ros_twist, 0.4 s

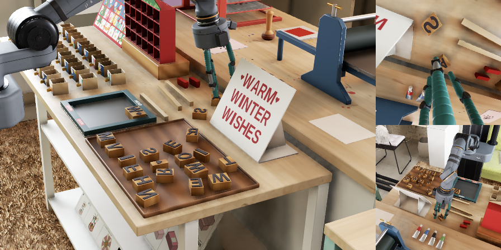R 745 14 56, 19 -9 -98, -86 47 -21, 58. Base. Camera -115 -1456 766, 41 80 -44, 89 -45 1

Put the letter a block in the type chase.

twist: {linear: {x: -0.001, y: 0.001, z: -0.016}, angular: {x: 0.00, y: 0.00, z: 0.00}}
gripper: {position: 0.058}
cmd_vel: {linear: {x: 0.000, y: 0.000}, angular: {z: 0.000}}
